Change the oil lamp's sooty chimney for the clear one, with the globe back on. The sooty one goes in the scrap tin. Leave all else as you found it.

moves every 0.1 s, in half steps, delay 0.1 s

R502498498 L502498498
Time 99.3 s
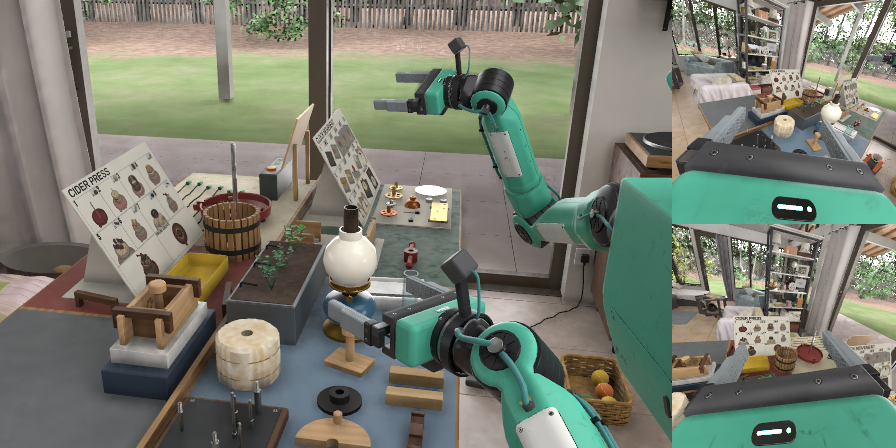C522 R527562592412508547543471585110e617634596 L510594428441507580581503559110e566617298

B500497500
B500490502
B500480504
B501470505
B501461506
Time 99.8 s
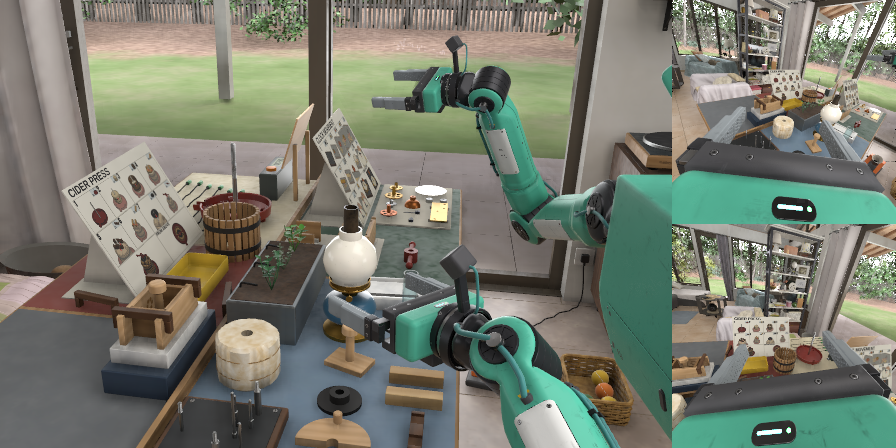C522 R525561596412508546542470585110e616634600 L510594432440507580580503560110e567617302

B501454508
B501447509
R504498501 B501442510
B501437511
B502435511
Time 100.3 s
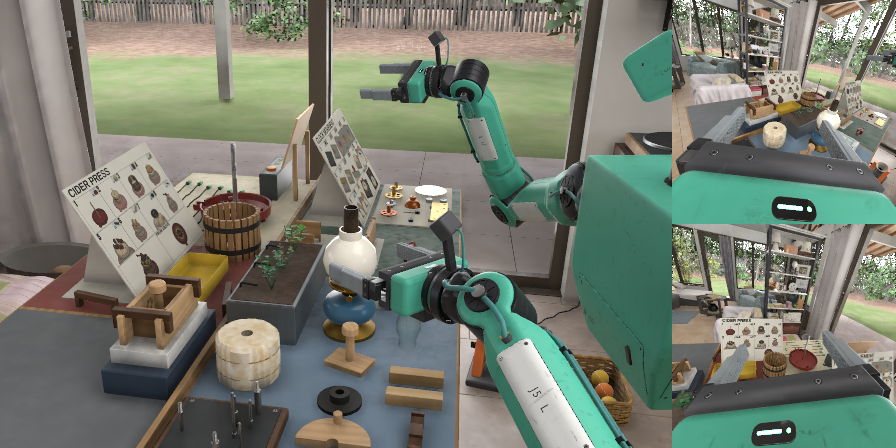C522 R519561621410508543539470587110e611634626 L510594457438507578578503562110e571617327

B502434511
B501433512
B501435511
B501439510
B501445509
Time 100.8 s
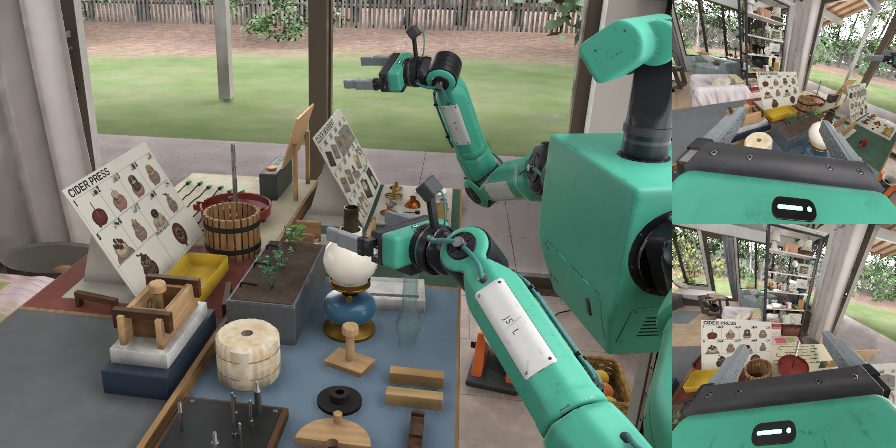C522 R511562653408508539536471589110e601634661 L508594488434508575575503566110e575617360

B501451509
B501458508
B501468505
B501476504
B500486503
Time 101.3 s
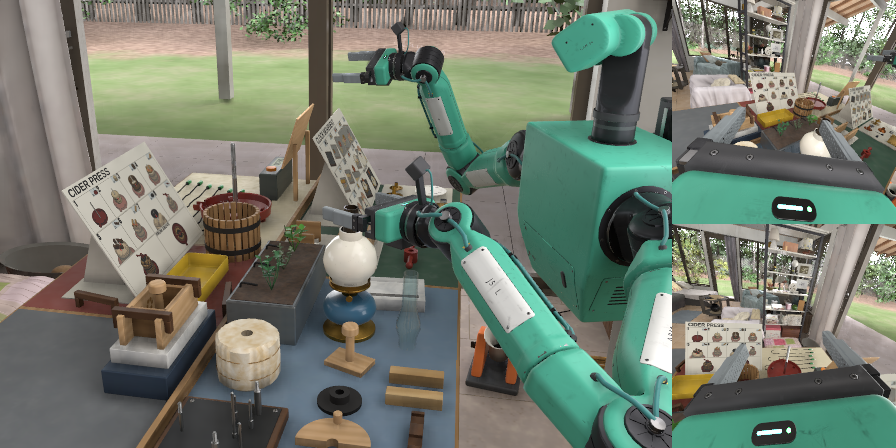C522 R504562673407508537533471590110e594634685 L506594508432508573574503568110e577617384

hold
hold
hold
hold
hold
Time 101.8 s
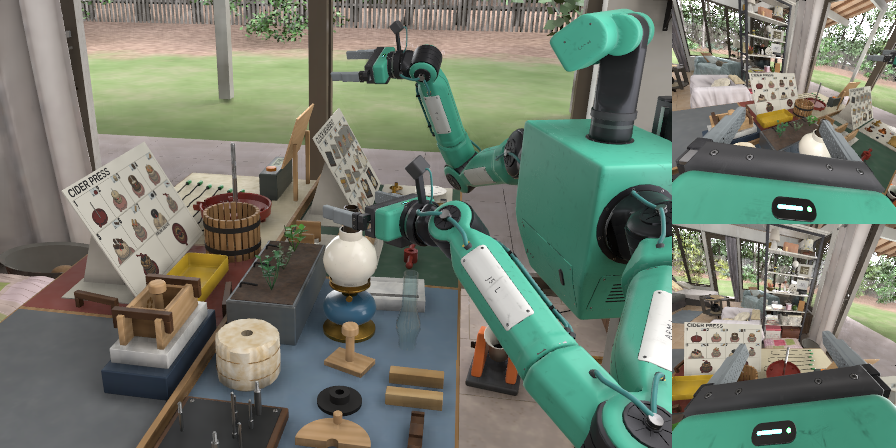C522 R504561674407508537533470590110e593634689 L506594509432507573573503568110e578617387

hold
hold
hold
hold
hold
R491490495500494500500 L506506503497500496500
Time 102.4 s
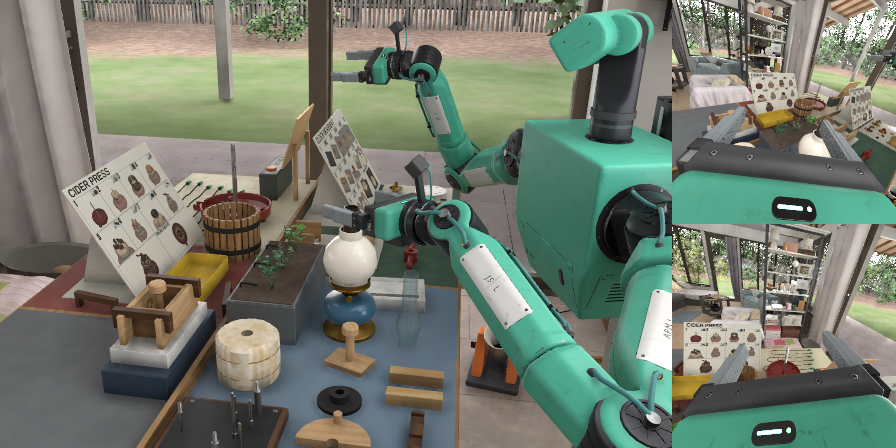C522 R504562674407508537533471590110e593634688 L506594509432508573573503568110e577617387

R473482488498488500500 L507516509493498491500
R451472477496480499500 L510524519488496486500
R430464466494472499460 L512530532481494479470
R419460455492466497460 L513524542477494475500
R416462447492464497460 L512516550477494473500
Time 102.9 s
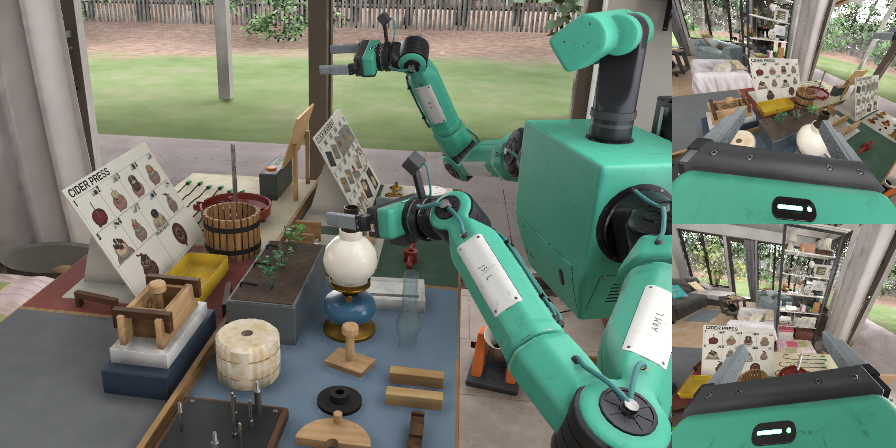C522 R492556670403509522519473594107e592624692 L508599514432522570572501570100e570615390

R420470437494464499475 L509508552477494473500
R429480426494464499500 L507500551475494473500
R441494415492464499500 L508494549475494473500
R452508405492462499500e511386493 L507492551477494473500
R471526399492462499500e495426489 L503492551477492473500
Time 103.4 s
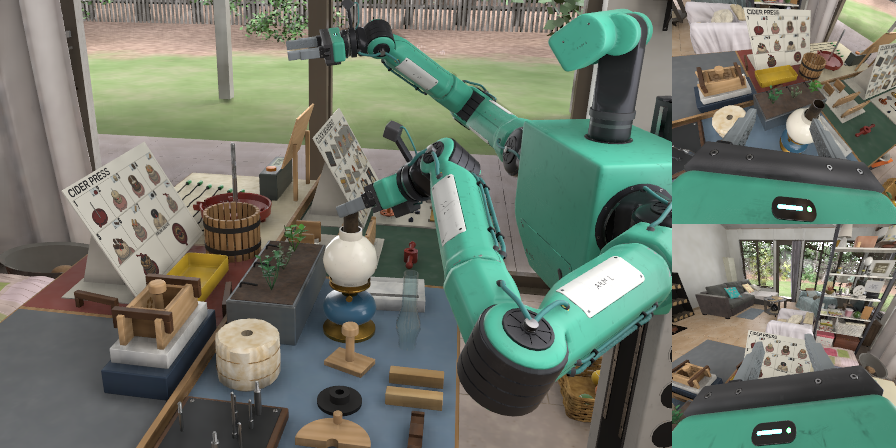C522 R471550652401512489487479597060e596588696 L509601528438553558567499574080e548600409

R487540399492462499500 L501492551475492473500
R505550400492462499500 L503494551475494473500
R523556402492462499500 L501496551477494473500
R537560406492462499500 L500500548477494473500
R544562415492464499500 L500508546477494475500
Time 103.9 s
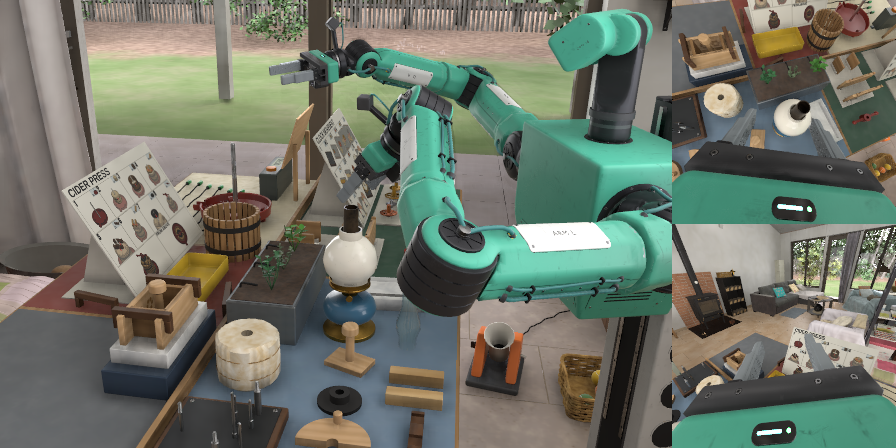C522 R468562625412512455453487588060e595579694 L509600543453579539562498578080e533583433

R553564420492464499500 L498522542479494475500
R561566423492462499500 L495530536483494478500
R568566428492462497500 L495530524488496484500
R575564435494464497500 L498524514493498491500
R583562440494462499500 L501514504
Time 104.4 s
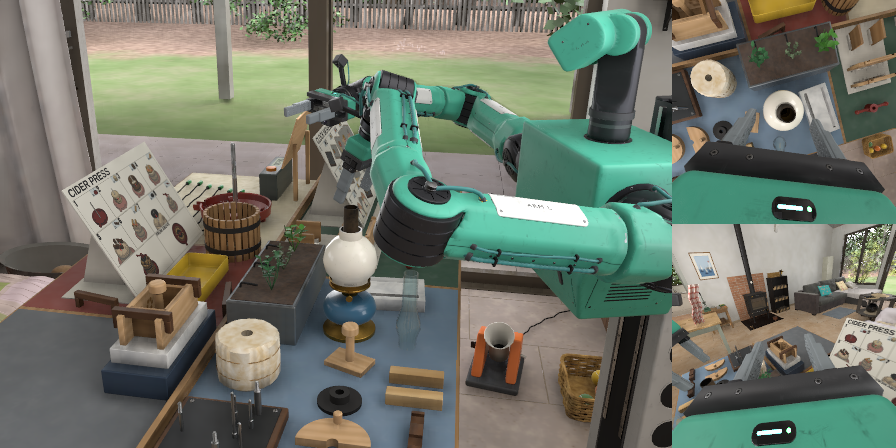C522 R481580605432508427427494568060e594592696 L508606554471593521558500582080e528579453

R586560447492462499500 L502504500498500500500
R589558453492464499500 L502498498
R592556462494464499500
R591552470494470499500e529576492
R584546475496478497500
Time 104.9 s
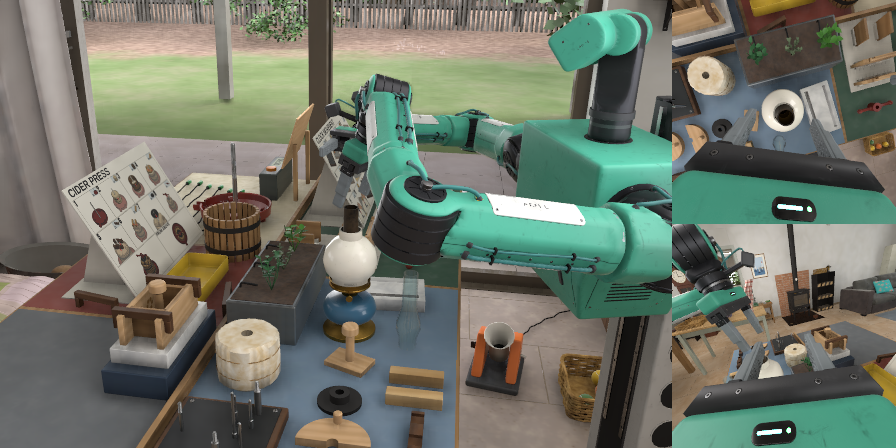C522 R503597591460503408408498540060e599611696 L508608555473594519557500582080e527579455

R567534483498486498500
R546518490500492500500
R523508495
hold
hold
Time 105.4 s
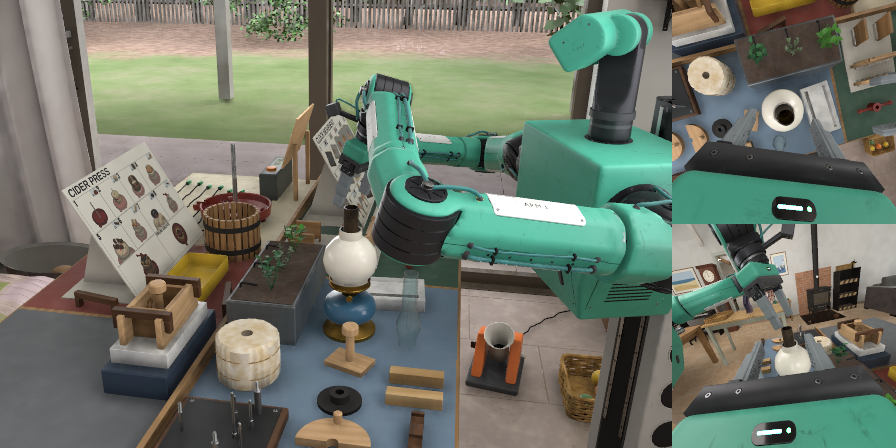C522 R518605588471502404404500529060e607623694 L508608555473594519557500582080e527579455

hold
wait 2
R504496499 L504498497
R504496497 L506496497
L504496497
R504498499
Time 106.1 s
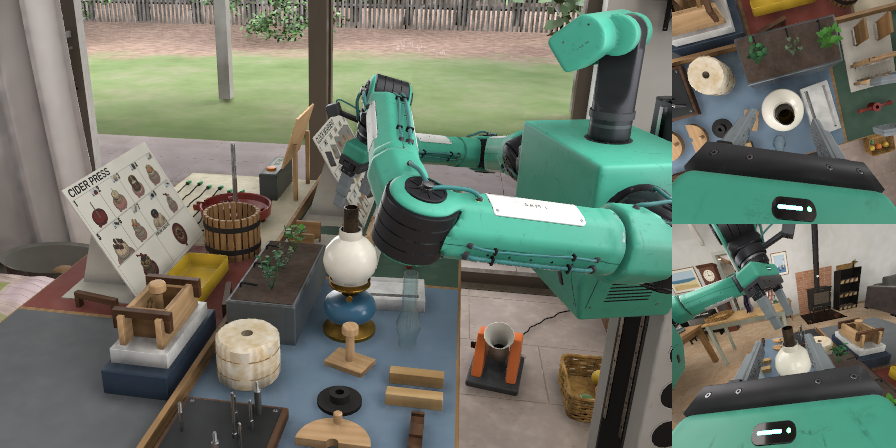C522 R518605587471502404404500529060e607623694 L508608555473594519557500582080e527579455

hold
hold
L502508500
L502518500500500500494
L500534502
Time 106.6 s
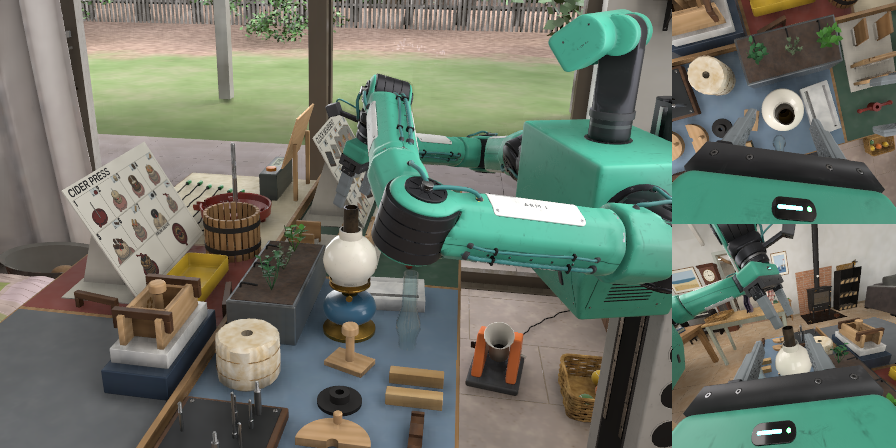C522 R518605587471502404404500529060e607623694 L508609555473594519557500582080e527580455

L499546504502500500494
L499554504502500500494
L500554502
L502544500500500500494
L502530498
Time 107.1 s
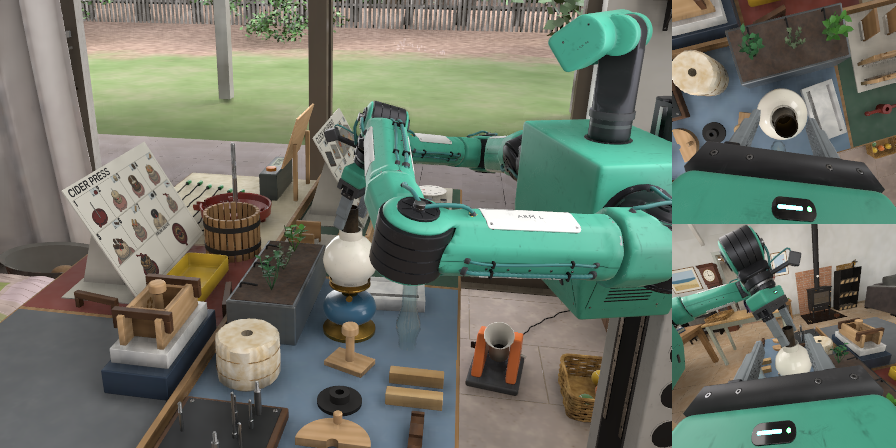C522 R518605587471502404404500529060e607623694 L507622557473594519557500582068e526587455

L502518498
L502508498
hold
hold
L502498498500500502494
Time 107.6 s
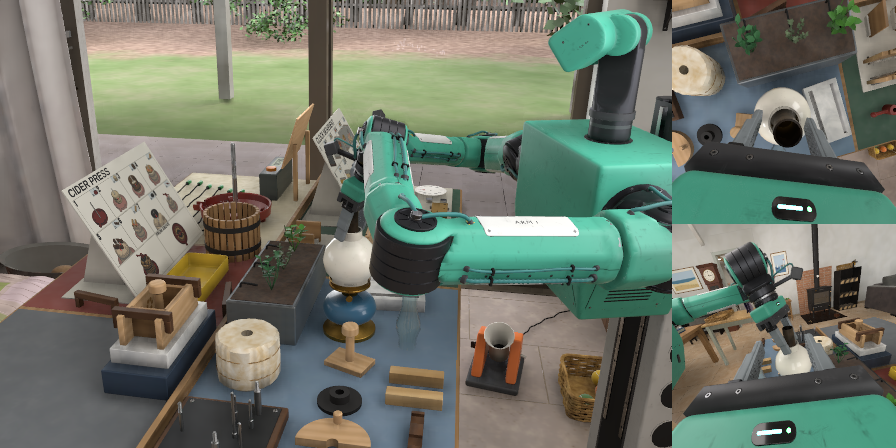C522 R518605587471502404404500529060e607623694 L507627557473594519557500582062e526590455

hold
L502498498500500500494
hold
L502498498500500500494
hold
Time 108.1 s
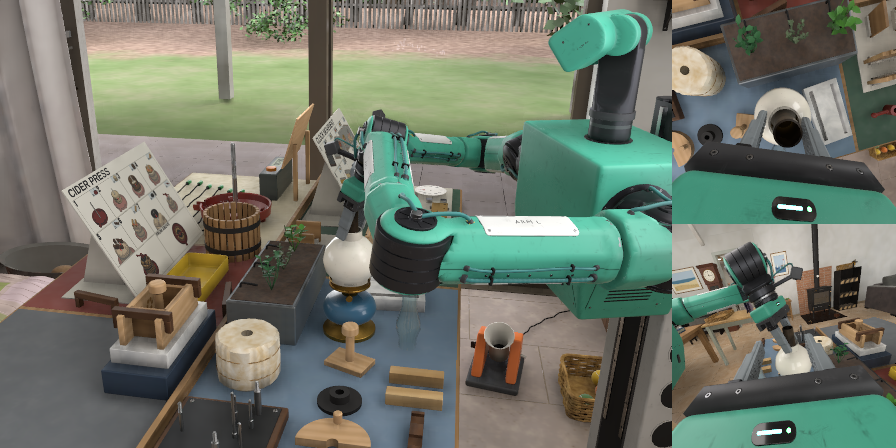C522 R518605587471502404404500529060e607623694 L507627557472594519557500582050e526590455

L502498498500500500494
hold
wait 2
L502490498
L504480499
L504466499
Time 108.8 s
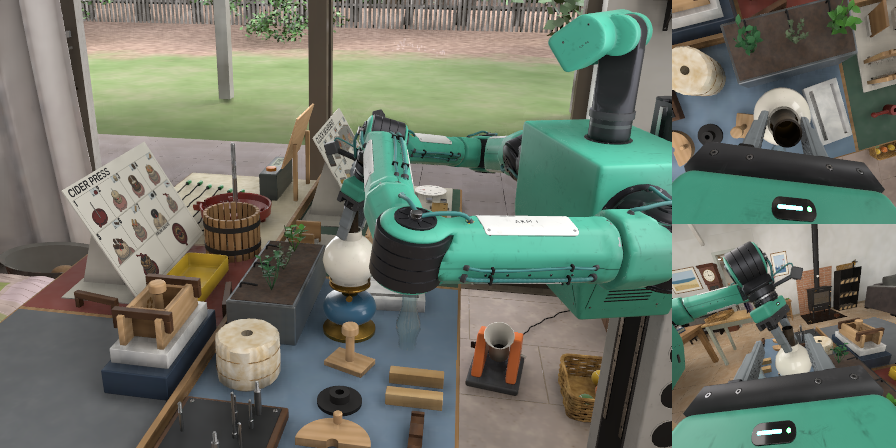C522 R518605587471502404404500529060e607623694 L507626557473594519557500582046e526590455

L503452496
L503440496
L502434498
L502422498
L502410498
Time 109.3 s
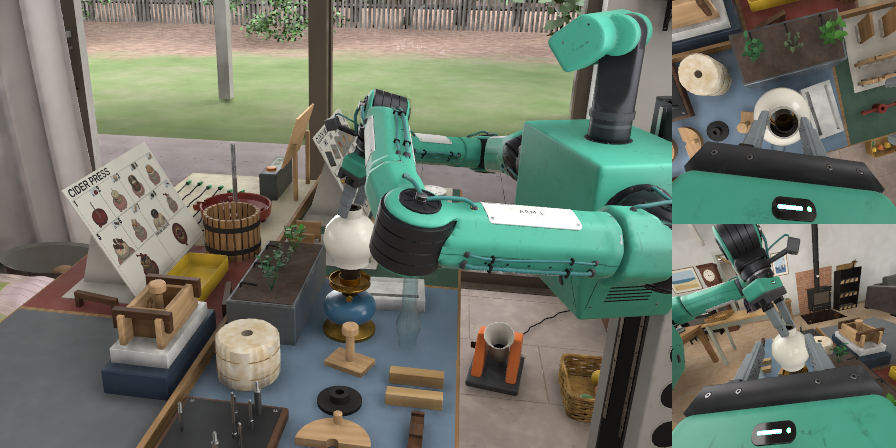C522 R518605587471502404404500529060e607623694 L507613557473594519557500582046e527583456

L504402499e509446511
L503398494e513440512
L498404484
R503500496 L490418466
R498506486 L482444441
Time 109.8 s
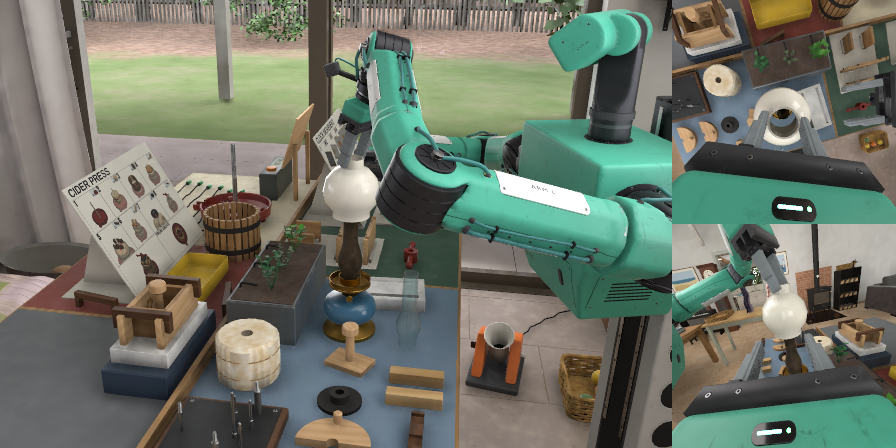C522 R518605588471502404404500529060e607623694 L507587555473594519557500582046e530568458

R495516475 L475466418
R489530462 L468484405
R486540454 L468494405e516516427
R486542454 L471498411e517514434
R486542456e455534486 L476498420e516516442
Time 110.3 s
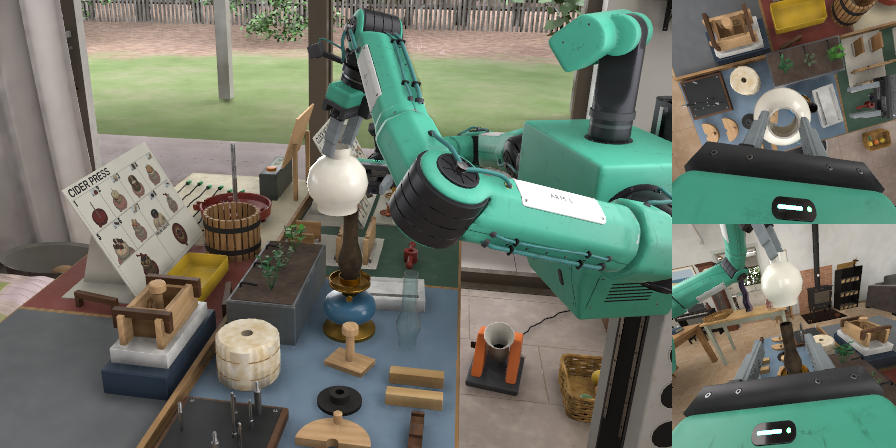C522 R515612580471502404404500529060e600619694 L499579534473594519557500582046e533568442

R486542454e455554478 L482498437e514514455
R486542452e453550476 L488500456
R491532460500500500500e464536481 L493498475
R493522475e476524487 L500498488
R498512488
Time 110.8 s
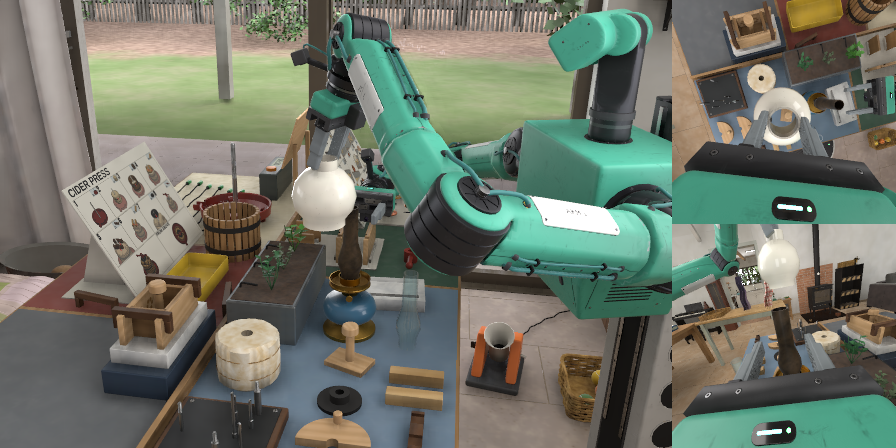C522 R511623567471502404404500529060e589630689 L494579519473594519557500582046e537571432

hold
hold
hold
R501498490500500500494
R499500480
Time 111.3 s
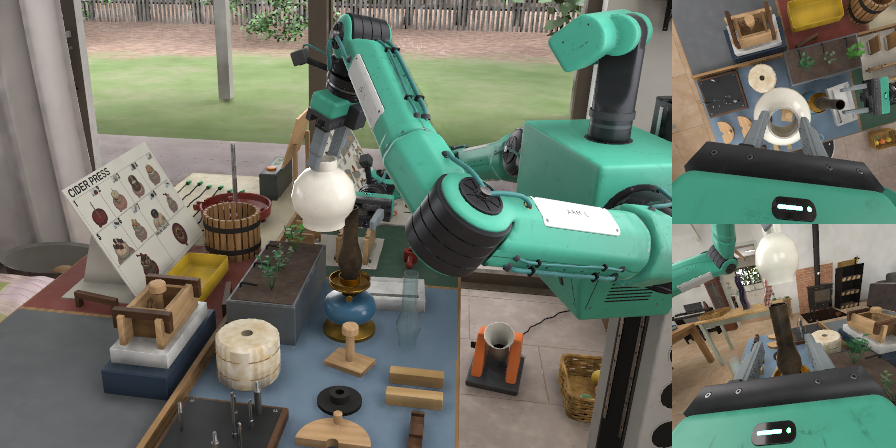C522 R510625565471502404404500529060e587631688 L494579519473594519557500582046e537571431

R494502467
R491502459
R491500459
R493500465
R497498475500500500496
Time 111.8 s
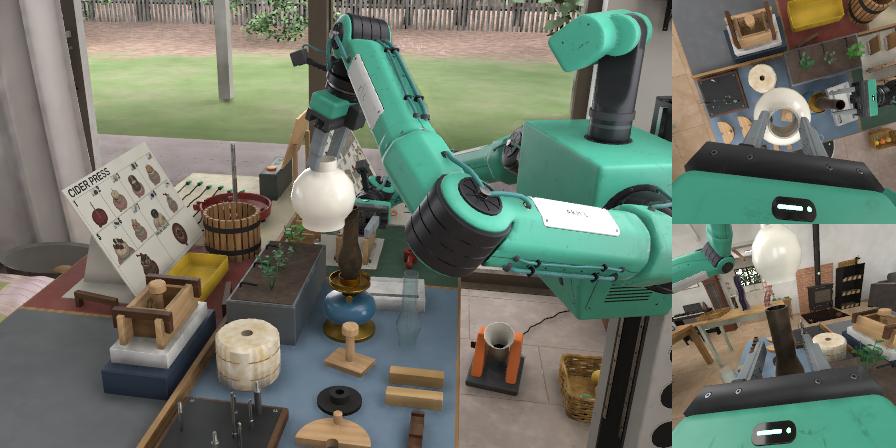C522 R508626556472502404404500528054e578634685 L494580518473594519557500582046e537571431

R500498488
hold
hold
R502498498500500500494
hold
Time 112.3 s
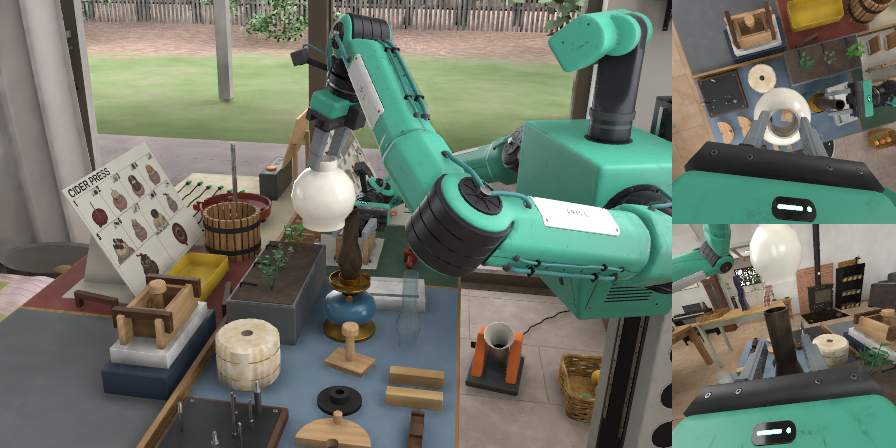C522 R507626554471502404404500529044e575634683 L494579519473594519557500582046e537571431

R503498496500500500494
hold
R504498499500500500494
hold
R502498498502500502494
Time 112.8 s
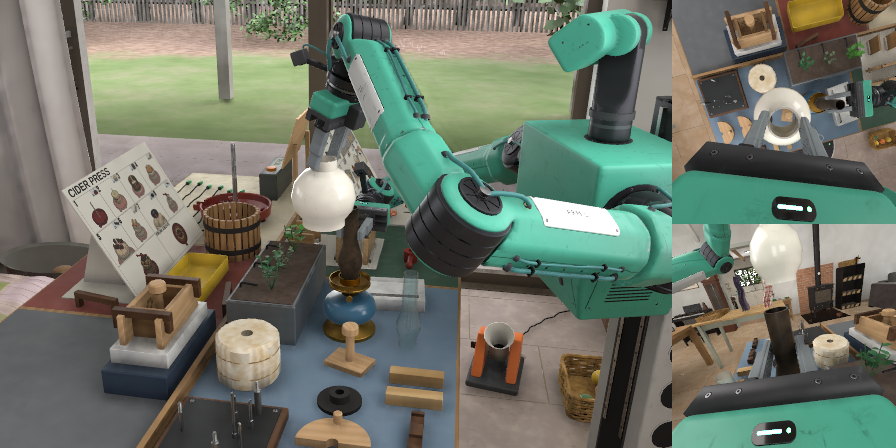C522 R507626554471501404404501529032e575634683 L494579519473594519557500582046e537571431

R502498498
R502498498500500500500
hold
R502498498500500500494
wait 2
R502488498
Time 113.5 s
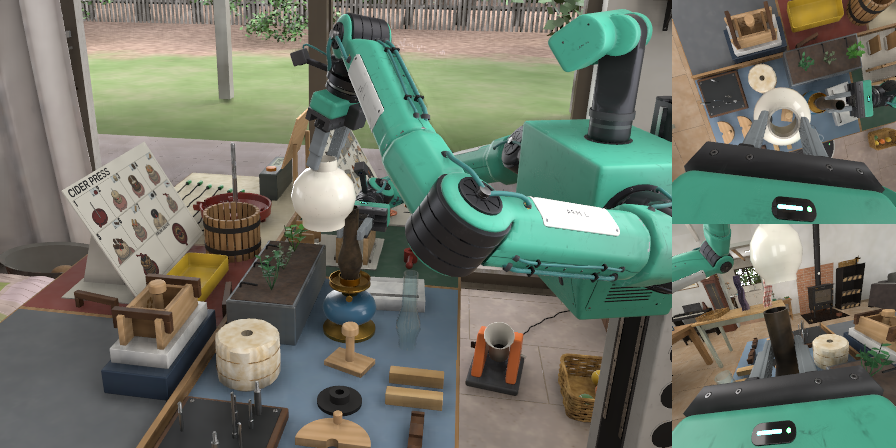C522 R507626554471502404404500529030e575634683 L494579519473594519557500582046e537571431

R502478498
R500462500502500500500
R494446499506500501500
R478442501512500498500e463440503
R457444504521502497500e454440496
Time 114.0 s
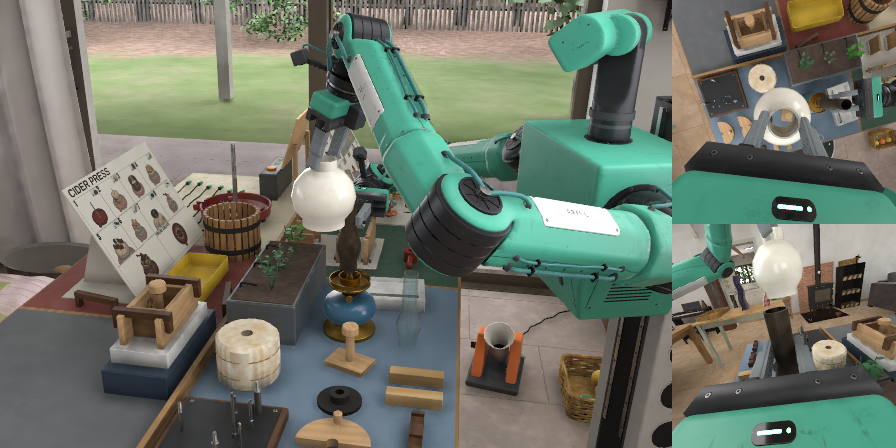C522 R506617554472505404404499528030e571627684 L494579519473594519557500582046e537571431

R436450512531502496500e445448487
R421460520535504495500
R412470527537504493500 L502496498
R411478531537504493500
R411486533537504495500
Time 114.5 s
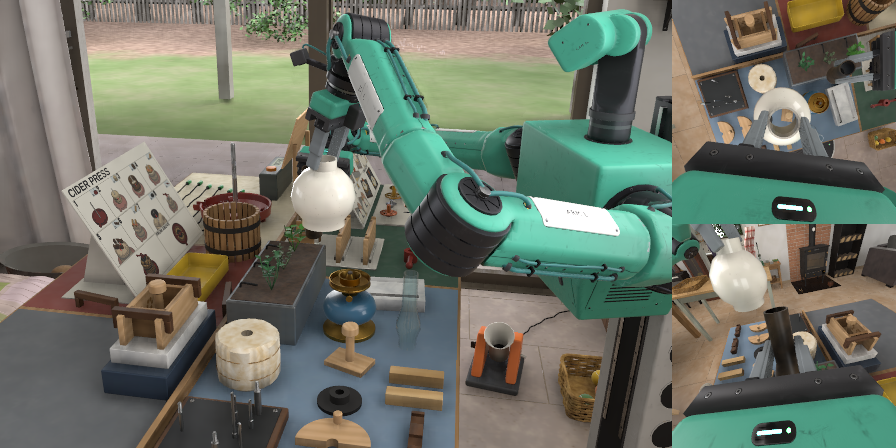C522 R485606559471535411405496529030e557613680 L494579519473594519557500582046e537571431

R411494535537504495500
R408502538537502495500
R410510538537502495500
R412518541539504495500e446464450
R414526541537504495500e447462446
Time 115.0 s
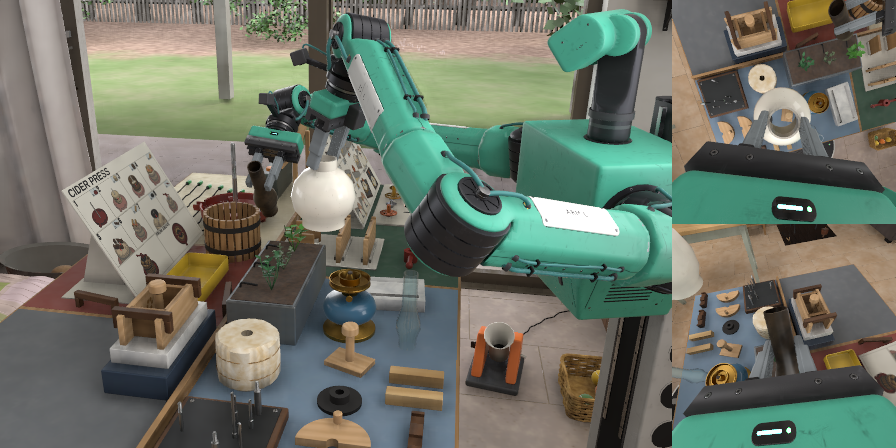C522 R459607570472565429405491529030e540605668 L494579519473594519557500582046e537571431

R416534541537502495500
R418542542539502495500
R422550540539504495500
R428558539537504495500
R436568538537502495500
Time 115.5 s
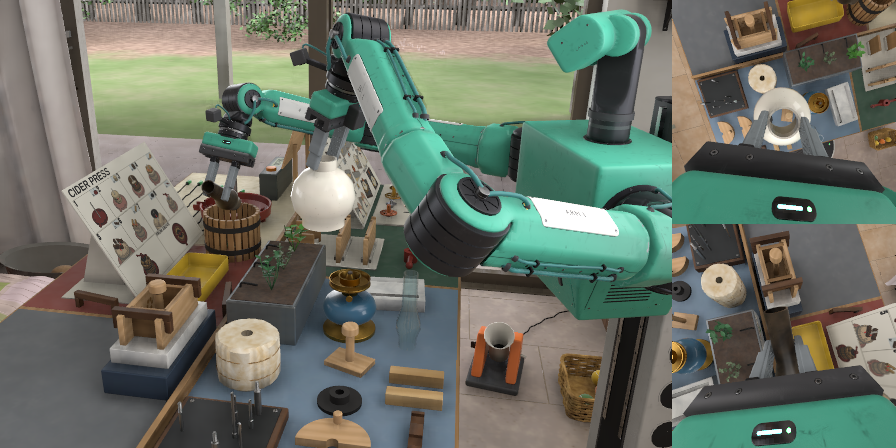C522 R435619582476587458405487528030e527597653 L494579519473594519557500582046e537571431

R441574536539502497500
R449582534539502497500
R456586530537502495500
R464592529537502495500
R470594526537502495500
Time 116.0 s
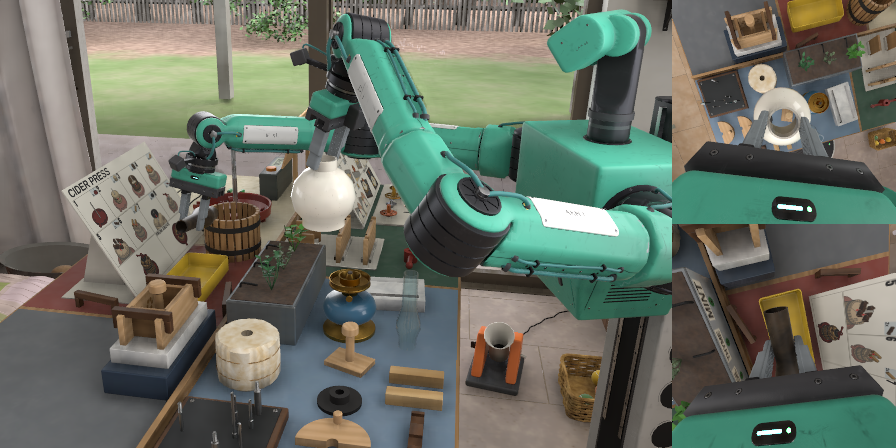C522 R420640592481598491405484525030e518596635 L494579519473594519557500582046e537571431

R477596521533500496500
R484590516525500497500
R490572511516500498500
R497546506
R502524500
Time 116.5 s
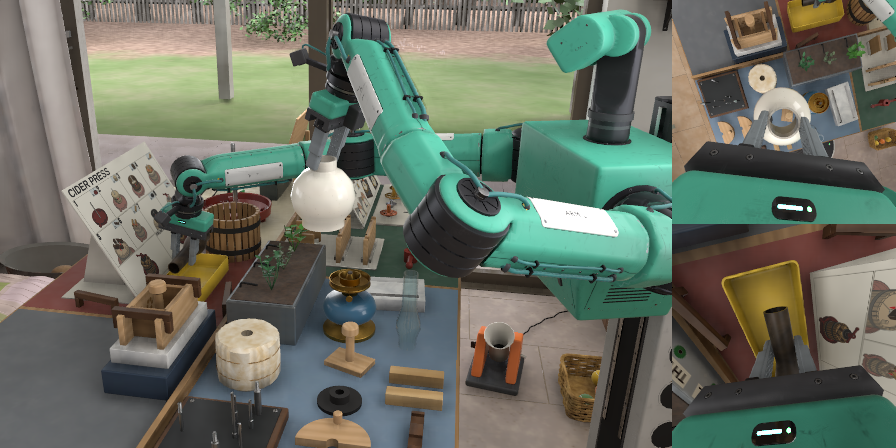C522 R414662597485598514404482522030e513602617 L494579518473594519557500582046e537571431

hold
hold
hold
R504498499502500500500
hold
R504504499
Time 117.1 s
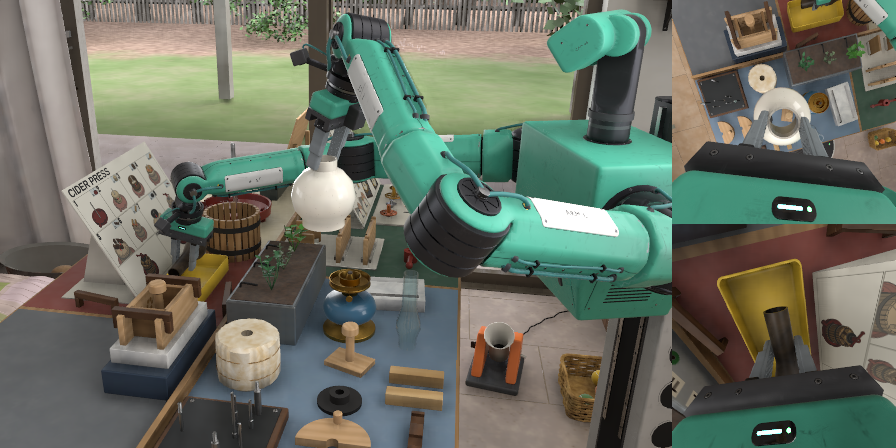C522 R414665597484598515404481521030e512604616 L494579518473594519557500582046e537571431

R506514497500498500500
R507530495500496500500
R505540495500494500500
R505542495
R505538495500496502500
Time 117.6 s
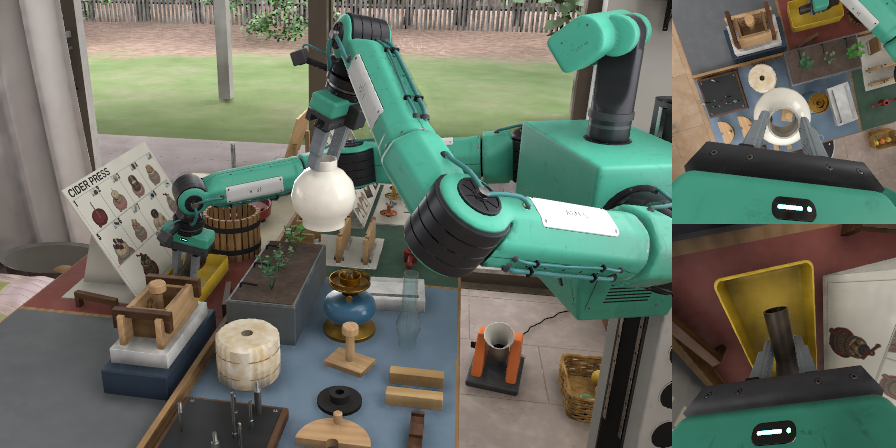C522 R414673596484598514403482518030e513607615 L494579518473594519557500582046e537571431

R504528497
R506518501
R504508501
R504504501500500500514
R504502499500500500511
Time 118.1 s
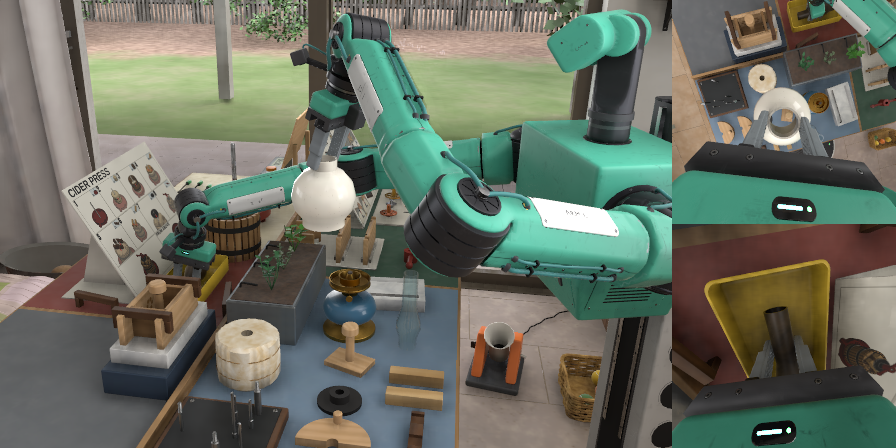C522 R414679596483598514403481517030e513611614 L494579519473594519557500582046e537571431

hold
hold
hold
hold
R506490499
R506476499
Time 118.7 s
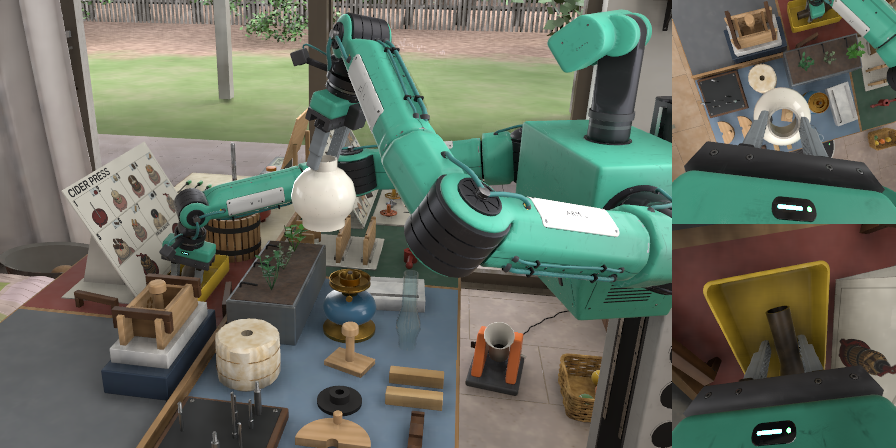C522 R414679596483598514403481517041e513611614 L494579518473594519557500582046e537571431

R508454497500502500500
R515434494498504500500
R524416489496508501500
R532408488492510503500
R541406483490512503500
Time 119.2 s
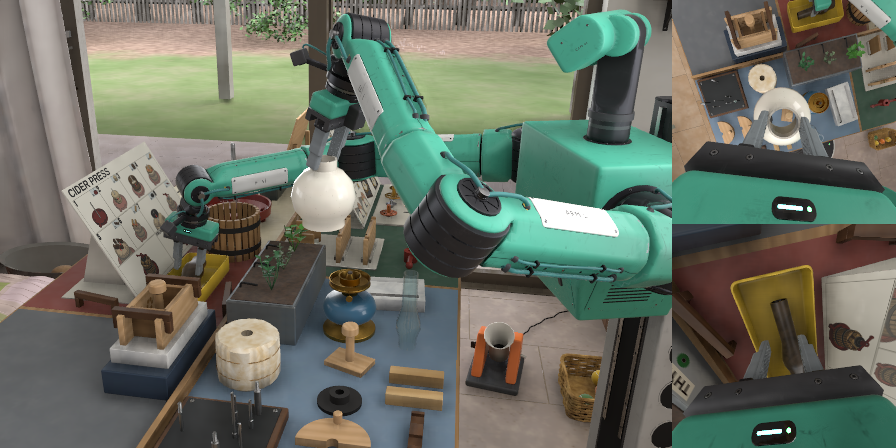C522 R417666594483598513404481521041e514605621 L494579518473594519557500582046e537571431

R549406480490516501529
R560412474490516501500
R567422469490514501500
R575430466490514501500
R580438462488516500500
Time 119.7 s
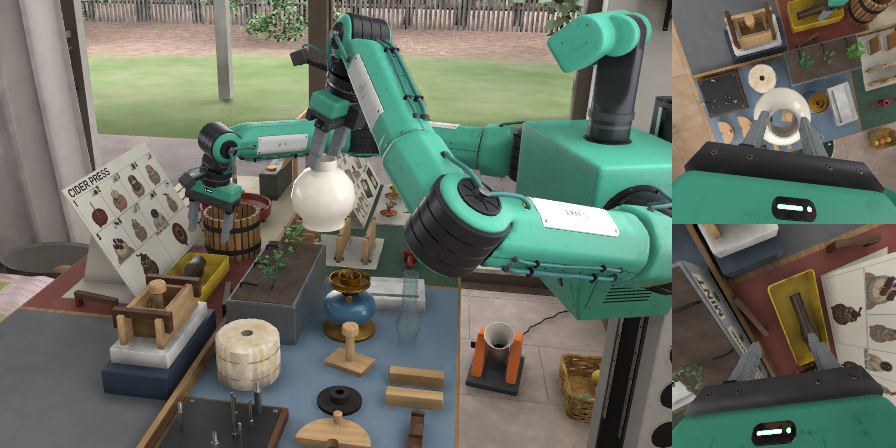C522 R433640588482598505409481536070e519595637 L494579518473594519557500582046e537571431

R586446461488516500500
R590454460490516501500
R590462458490514501500
R593468454488514500500
R597476452488516500500
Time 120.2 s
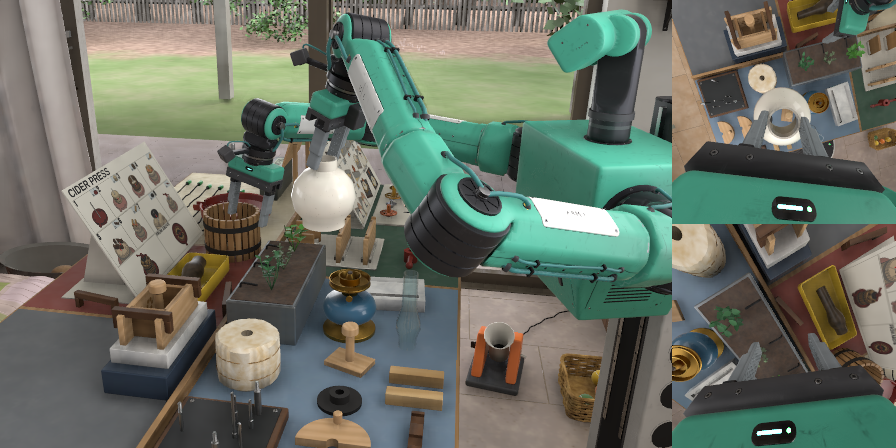C522 R457627577480598498415484551070e525591648 L494579519473594519557500582046e537571431

R597480454490516501500
R597486452490514501500
R597490452490514501500e505494507
R597496452488514500500
R599500451488514500500
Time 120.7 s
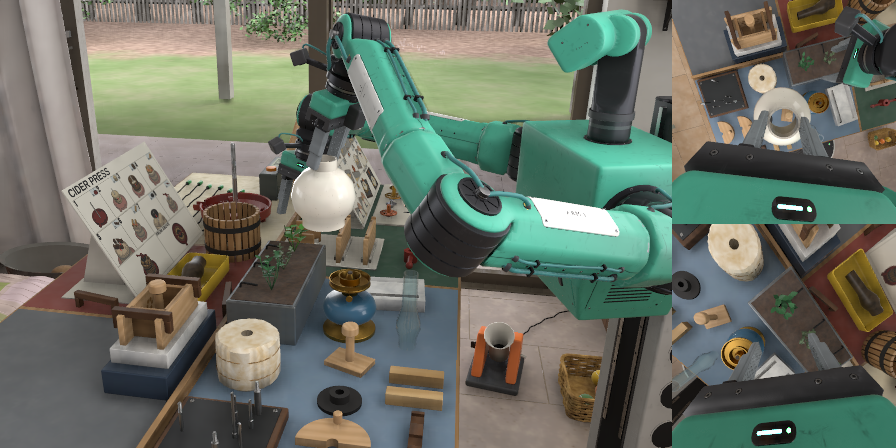C522 R483623565477597492424488564070e528591654 L494579519473594519557500582046e537571431

R599504451490514499500
R595508452490514499500
R595512452488516500500
R597516452488516500500
R597520452490514501500
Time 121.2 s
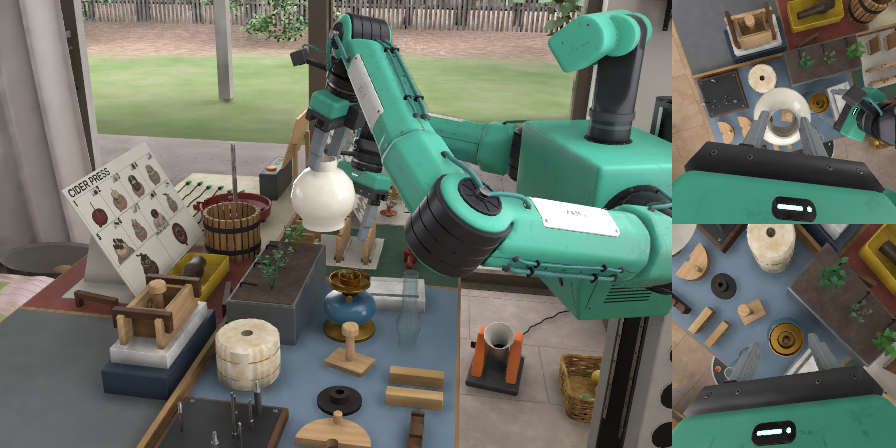C522 R509625552474595485435494575070e527591652 L494579518473594519557500582046e537571431

R595524452490512501500
R589530455492510501500e474502454
R576530462494508501500e474504452
R556524473496506499500
R537518483
